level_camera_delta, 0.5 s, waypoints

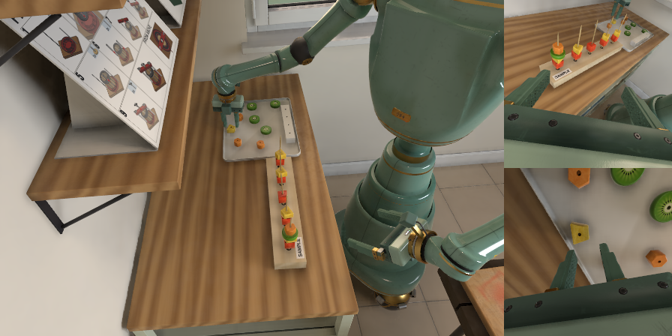R -139 898 1110, 0 100 0, 99 -1 -15, 36. L 232 747 502, -61 45 65, 73 0 68, 110. Camera 1719, -5 72 69, 100 6 0

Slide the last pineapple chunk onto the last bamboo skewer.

R495504520501519500500 L500500500
